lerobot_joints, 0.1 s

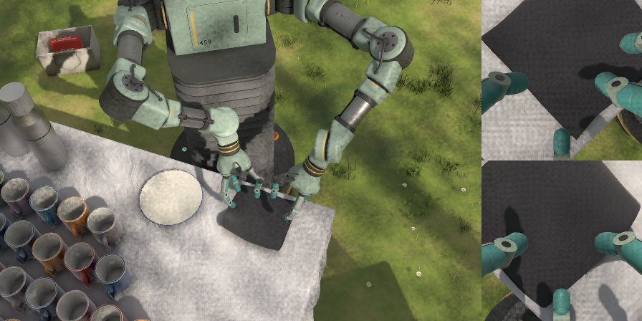R joints 102 9 -129 115 -145 65 31, 489 -5 51, 44 11 -89, -23 -95 -23, 69, tips 0 -43 146, 37 21 147, -37 21 147. L joints 100 34 -128 95 -77 35 -98, 547 114 62, 14 -46 -87, -70 -67 24, 69, tips 0 43 147, 37 -21 147, -37 -21 147. Torso joints 277. Camera 1193 -54 1278, -56 4 -83, 15 99 -5
{"right_j1.pos": 102.2, "right_j2.pos": 8.8, "right_j3.pos": -128.8, "right_j4.pos": 114.5, "right_j5.pos": -145.1, "right_j6.pos": 65.4, "right_j7.pos": 31.3, "right_grip.pos": 49, "right_thumb_x.pos": 0.0, "right_thumb_y.pos": -42.8, "right_thumb_z.pos": 146.4, "right_index_x.pos": 36.7, "right_index_y.pos": 21.0, "right_index_z.pos": 146.8, "right_middle_x.pos": -36.8, "right_middle_y.pos": 21.0, "right_middle_z.pos": 146.7, "left_j1.pos": 100.3, "left_j2.pos": 34.2, "left_j3.pos": -128.0, "left_j4.pos": 95.4, "left_j5.pos": -76.5, "left_j6.pos": 35.1, "left_j7.pos": -97.8, "left_grip.pos": 49, "left_thumb_x.pos": 0.0, "left_thumb_y.pos": 42.5, "left_thumb_z.pos": 146.9, "left_index_x.pos": 36.5, "left_index_y.pos": -21.5, "left_index_z.pos": 147.0, "left_middle_x.pos": -37.4, "left_middle_y.pos": -21.4, "left_middle_z.pos": 146.9, "t1.pos": 276.8}

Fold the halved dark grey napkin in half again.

{"right_j1.pos": 101.1, "right_j2.pos": 8.5, "right_j3.pos": -129.2, "right_j4.pos": 113.9, "right_j5.pos": -146.2, "right_j6.pos": 65.3, "right_j7.pos": 31.7, "right_grip.pos": 49, "right_thumb_x.pos": 0.0, "right_thumb_y.pos": -43.5, "right_thumb_z.pos": 147.0, "right_index_x.pos": 37.1, "right_index_y.pos": 21.1, "right_index_z.pos": 146.8, "right_middle_x.pos": -37.1, "right_middle_y.pos": 21.3, "right_middle_z.pos": 146.8, "left_j1.pos": 98.8, "left_j2.pos": 32.2, "left_j3.pos": -127.6, "left_j4.pos": 93.3, "left_j5.pos": -77.8, "left_j6.pos": 35.3, "left_j7.pos": -96.4, "left_grip.pos": 49, "left_thumb_x.pos": 0.0, "left_thumb_y.pos": 42.8, "left_thumb_z.pos": 147.0, "left_index_x.pos": 36.8, "left_index_y.pos": -21.7, "left_index_z.pos": 147.1, "left_middle_x.pos": -37.7, "left_middle_y.pos": -21.7, "left_middle_z.pos": 146.9, "t1.pos": 277.0}
